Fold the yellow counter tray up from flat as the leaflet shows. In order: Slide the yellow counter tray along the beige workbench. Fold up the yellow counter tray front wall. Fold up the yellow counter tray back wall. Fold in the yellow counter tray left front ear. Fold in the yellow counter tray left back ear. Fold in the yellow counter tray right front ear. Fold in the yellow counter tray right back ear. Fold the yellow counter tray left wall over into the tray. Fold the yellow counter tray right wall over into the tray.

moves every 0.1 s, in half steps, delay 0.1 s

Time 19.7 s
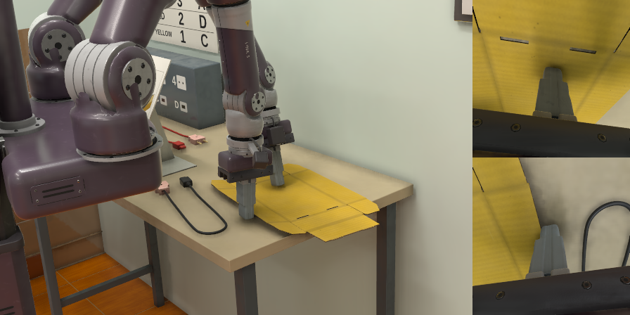C521 R495647557495600497412494453000e487522546 L512647594513596476590499545000e473531600

R522470513
R530472516
R535476521
R541482524
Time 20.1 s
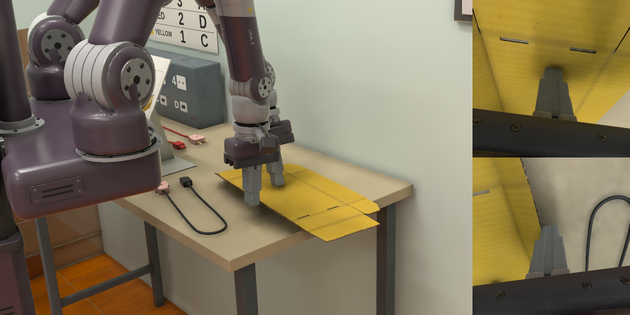C521 R499640559495600497412494452000e488517543 L512647594514596476590498545000e473531600

R543492526
R545504526
R543512524
R535518521
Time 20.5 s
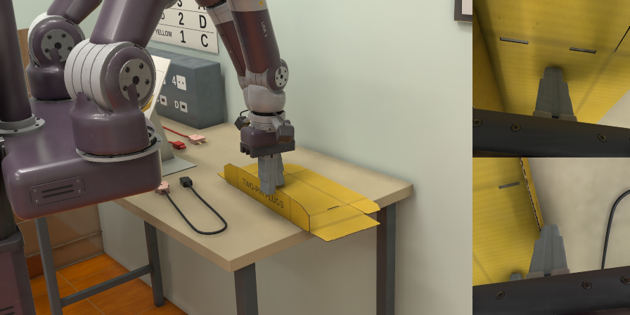C521 R507638563495600497412494453000e490518543 L512647594514596476590498545000e473531600

R528522516
R521520511
R513518508
hold
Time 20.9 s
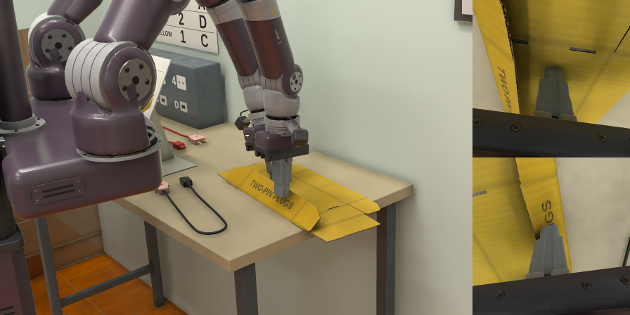C521 R513642567495600497412494453000e494523544 L512647594514596476590499545000e473531600

R506508503
hold
hold
hold
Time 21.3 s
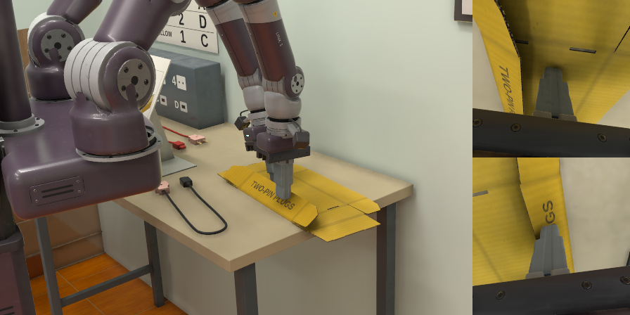C521 R513642567495600497412495453000e494524545 L512647594514596476590498544000e473531600

hold
hold
hold
hold
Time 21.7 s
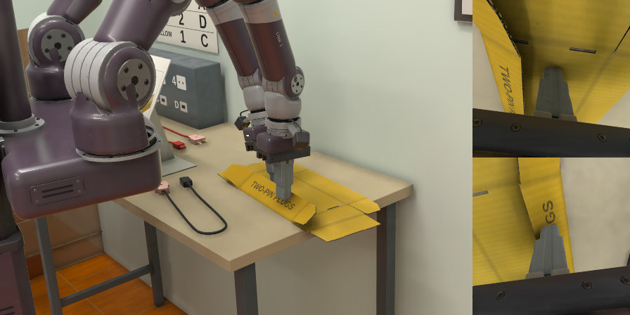C521 R513642567496600497412495453000e494524545 L512647594514596476590498544000e473531600

hold
hold
hold
hold
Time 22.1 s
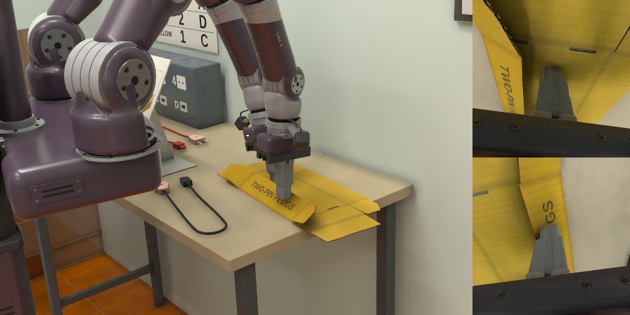C521 R513642567496600497412495453000e494524545 L512647594514596476590498544000e473531600

Re508502503
hold
hold
hold
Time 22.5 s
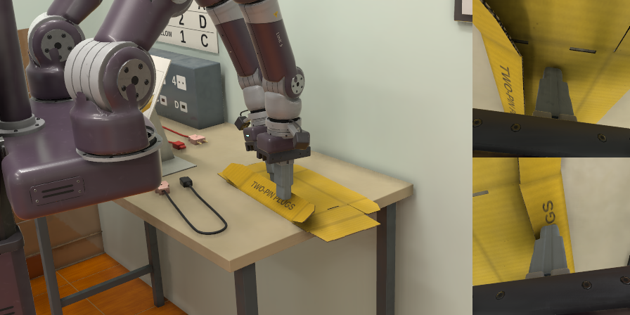C521 R513643567496600497412495453000e495524545 L512647594514596476590498544000e473531600

hold
hold
R498492498500500500500
R493480493500498500500
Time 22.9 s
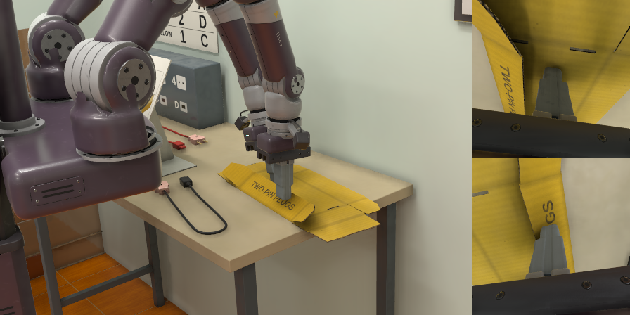C521 R513643567495600497412495453000e495524545 L512647594514596476590498544000e473531600

R485472490
R482468487
R506464497506500503500
R537470507513500506500 L496518497
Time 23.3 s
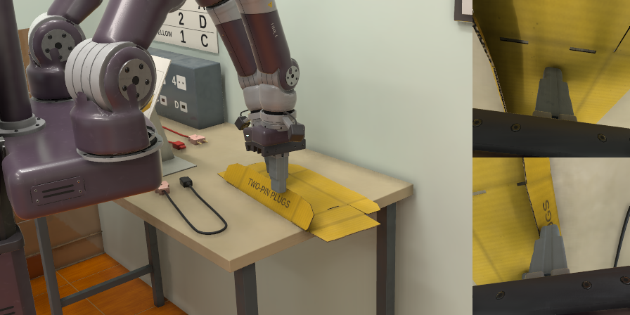C521 R510637565496600497413495452000e492518543 L512647594513596476590499544000e473531600

R559502512523500509500 L500496498499500504500
R563538515531500510500 L512474504503500505500
R541556510529502508500 L542466516512498504500
R514558500524502505500 L567476527518496504500
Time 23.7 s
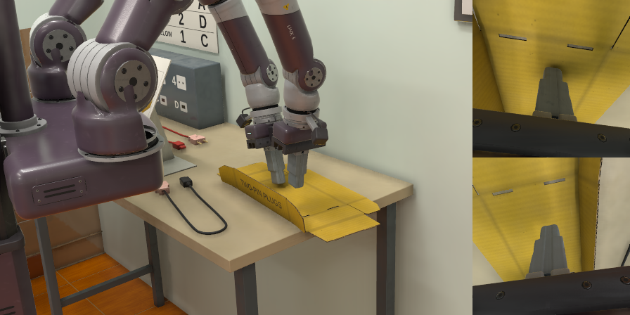C521 R521638567489599513413497451000e500521537 L514645595512597477590500544000e473529599

R500544498514500502500 L580486533521496507500
R496528499506500501500 L584492534523496507500
R496520499 L584496534524496505500
R496522497 L576502533522496505500
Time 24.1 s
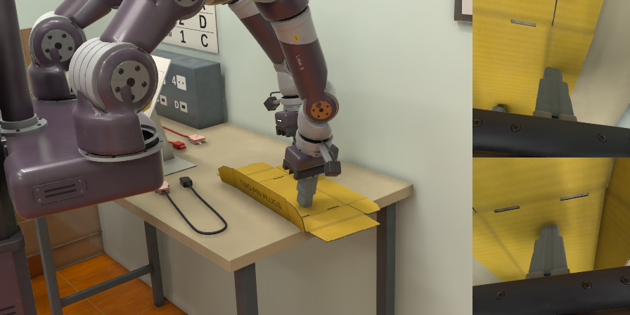C521 R523647568487596524413500451000e505530535 L532641602507600493588497547000e481536596

L551520523514498502500
L527536512508498501500
L512536504
L504526501
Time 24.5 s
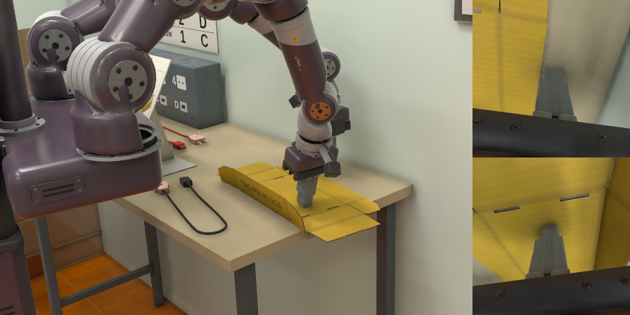C521 R523647568487596524413500451000e505530535 L541645606504600502588495548000e485546595

L496512497
L493504495
R496522497 L489500492
L487502492
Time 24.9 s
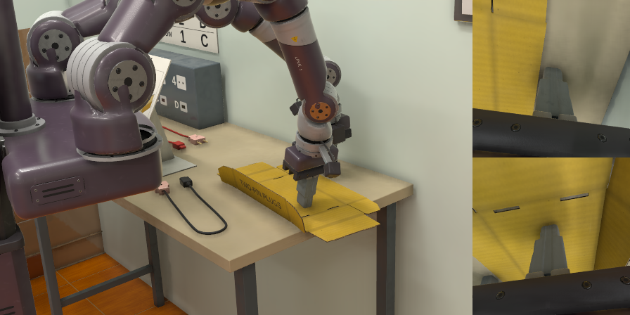C521 R523647568487596524413500451000e505530535 L541648606505600503587494548000e485548595

L493502495
hold
hold
L494502497
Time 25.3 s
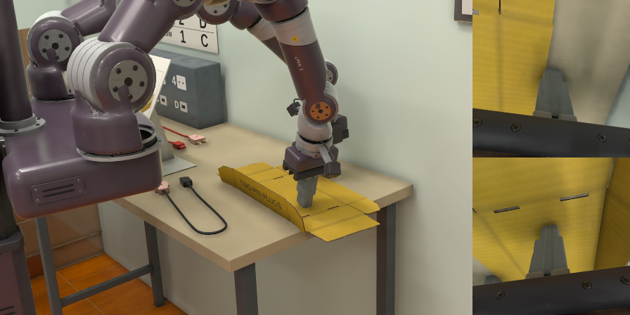C521 R523647568487596524413500451000e505530535 L540648605505600503587494548000e485547594

L494500497
L493492495
L491484495
L487476494
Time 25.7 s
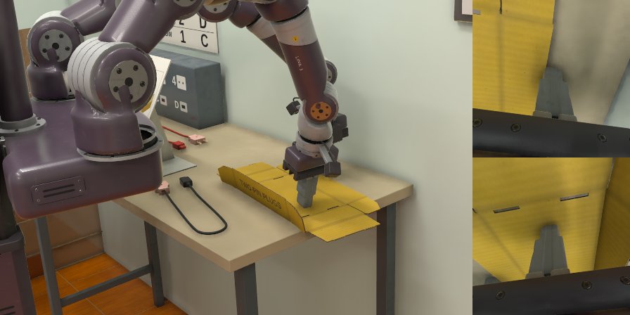C521 R523647568487596524413500451000e505530535 L540646605506600503587493548000e484544594

L485470492
L481468489
L481472489
L500492500
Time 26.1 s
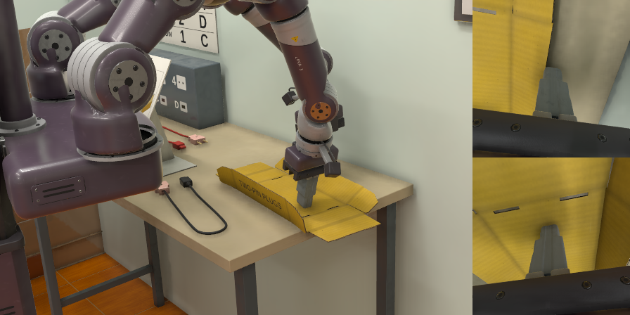C521 R523647567487596524413500451000e505530535 L537641604506600503587493548000e483539594

L523514511
L526530514
L513538506
L500530498
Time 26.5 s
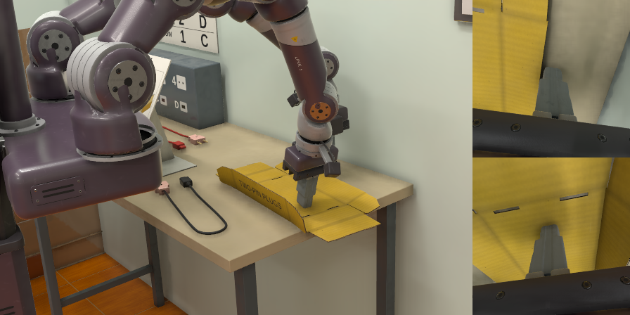C521 R523647567487596524413500451000e505530535 L540644606504600503587495548000e484543594

L491512493
L489494492
L489482494
L485476492
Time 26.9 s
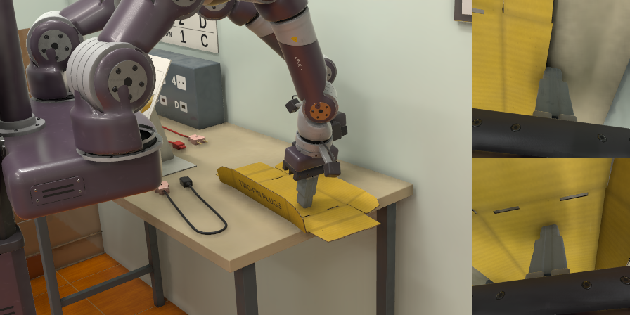C521 R523647567487596524413500451000e505530535 L539646605505600503587494548000e484544594

L479472489
L474472484
L468476482
L463482479
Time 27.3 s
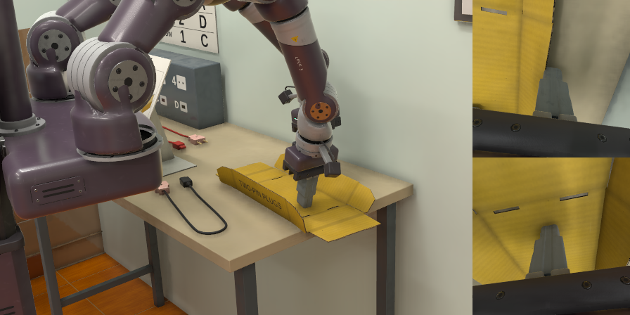C521 R523647567487596524413500451000e505530535 L535639602506600503587494548000e482536593

L459492476
L457502476
L459512478
L466520481
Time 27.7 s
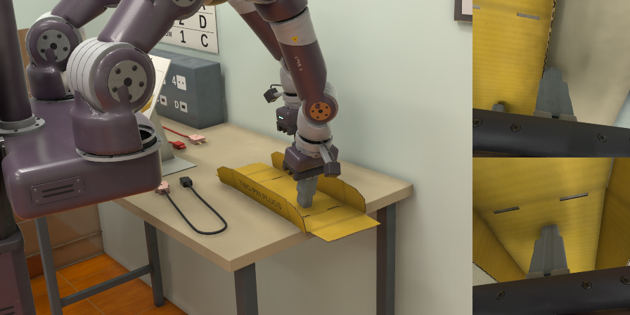C521 R523647567487596524413500451000e505530535 L526638598506600503587494548000e478529590

L472524486
L481522491
L489518494
L492512497
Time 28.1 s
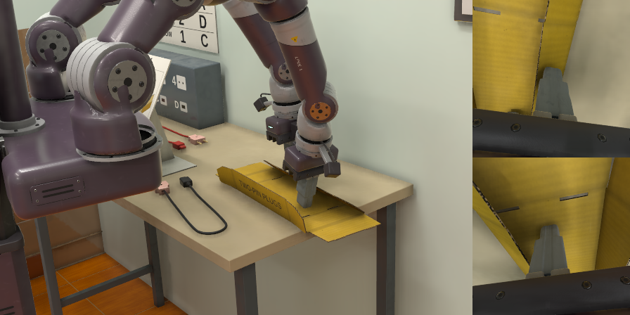C521 R523647567487596524413500451000e505530535 L522641595506600503587494548000e478528589

hold
hold
L496508499
hold
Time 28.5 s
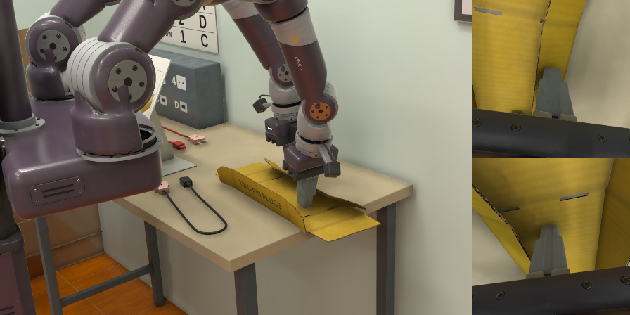C521 R523647567487596524413500451000e505530535 L521642595505600503587494548000e478529589

hold
hold
hold
hold
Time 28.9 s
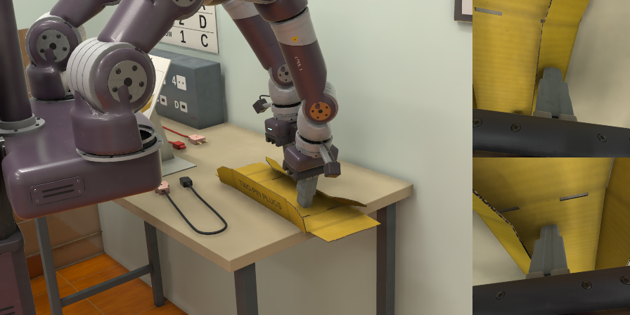C521 R523647567487596524413500451000e505530535 L521642595505600503587494548000e478529589

hold
hold
hold
L504494503
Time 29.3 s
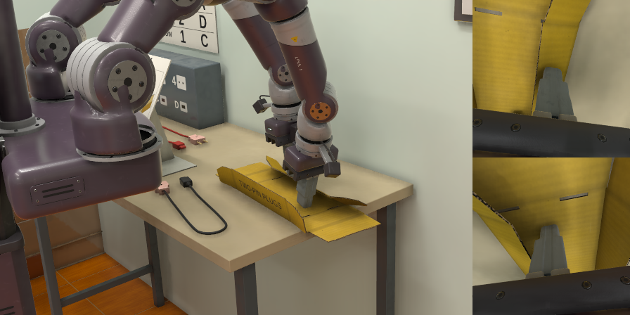C521 R523647567487596524413500451000e505530535 L521642595505600503587494548000e478529589

L511484508500498502500
L518474513
L522470515500496500500
L514470514496480497500
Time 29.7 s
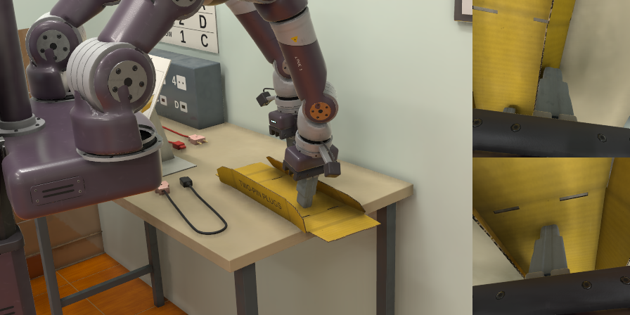C521 R523647567487596524413500451000e505530535 L524638597505600503587495549000e478528589

L498472514493460495500
L478470511489444492500
L460472509487434494500
L436482499484434496500
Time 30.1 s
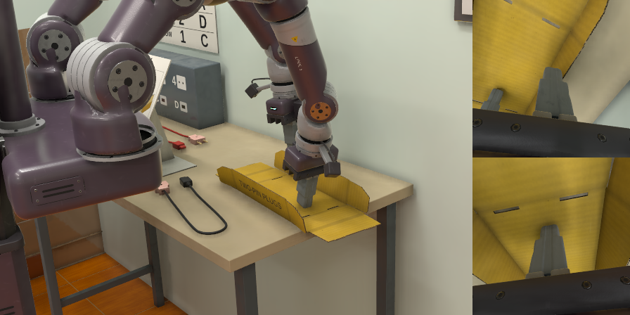C521 R523647567487596524413500451000e505530535 L521631599509600499566495575000e474522592

L413492490484434496500
L399498484484436498500
L395500484482436500500
L393500483482436500500
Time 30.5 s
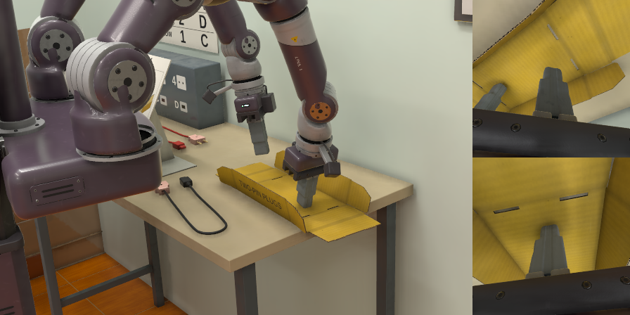C521 R523647567487596524413500451000e505530535 L502630597514599492521505598000e464512594

L397504484482436502500
L409526490479436503500
L429552500477438503500
L460568511481450504500
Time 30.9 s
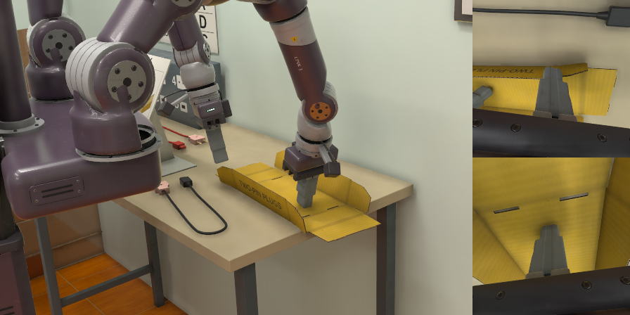C521 R523647567487596524413501451000e505531535 L481633595520597486473519594000e448511594

L489568519488464502500
L528544532494482501500
L559516542
L572502532
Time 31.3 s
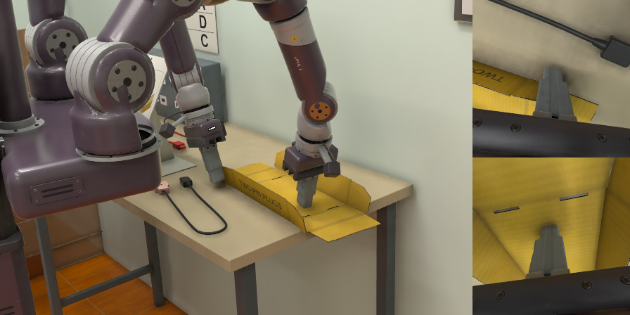C521 R523647567487596524413501451000e505530535 L482644600522596482453526584000e447524599

L575504512
L569500485
L555498463
L533498452
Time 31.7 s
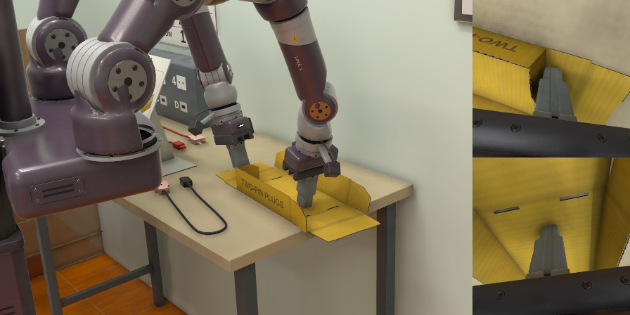C521 R523647567487596524413500451000e505530535 L496645601521596483453526584000e458525602

Re501518504 L516498454e512496469
L505498466
L500500486
L497502522
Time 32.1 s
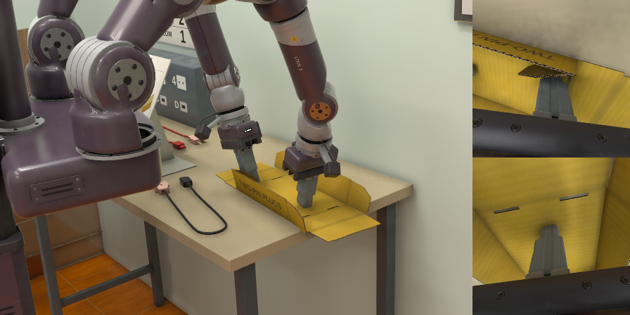C521 R523647567487596524413501451000e505531535 L499645592522596483453525584000e461525596

L496502556500500502500
L497500580505500511500
Re511514510 L502500591509502521500e522492531
L515500597509504525500
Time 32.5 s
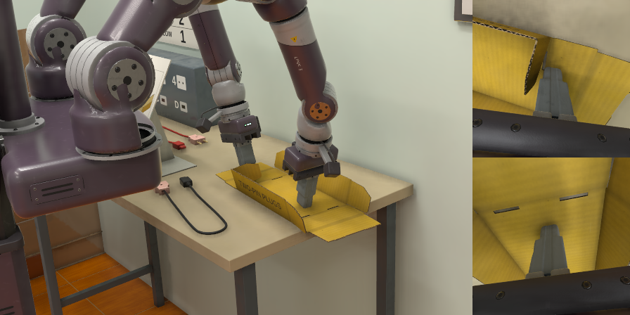C521 R523647567487596524413501452000e505531535 L498644605517597484452522585000e463524603

L529502601507502523500
L548504595505502521500
L564502581504502517500
L579500559499500510500
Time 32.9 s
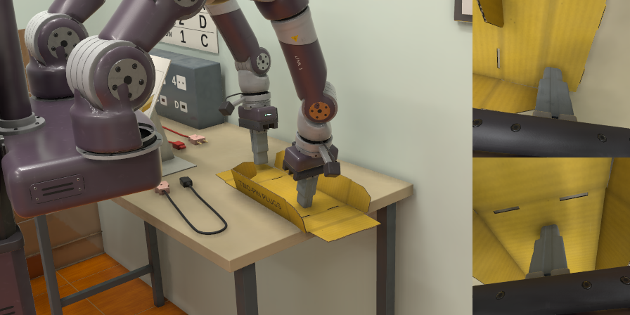C521 R523647567487596524413500452000e506530535 L506645625501599488451511587000e469530613

L586500532493500505500
L569500483488500498500
L540498441483500490500
L489498436484500488500
